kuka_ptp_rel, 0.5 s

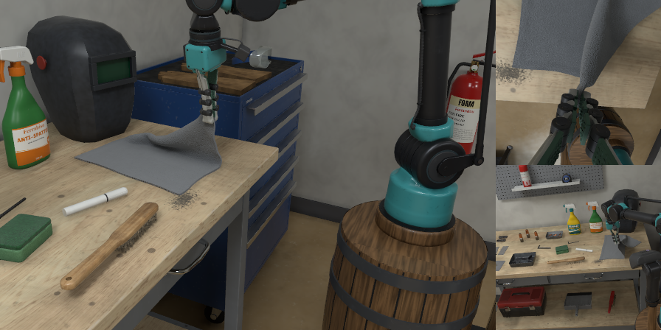R joints -34 10 101 -6 95 38, 674 241 1046, -1 -13 -99, -7 -99 14, 4. Camera 220 1133 1370, 34 -85 -41, -92 -39 5

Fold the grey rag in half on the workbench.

PTP_REL {A1 -6.80, A2 9.23, A3 3.78, A4 -4.09, A5 5.08, A6 6.18}
GRIP(0.0)
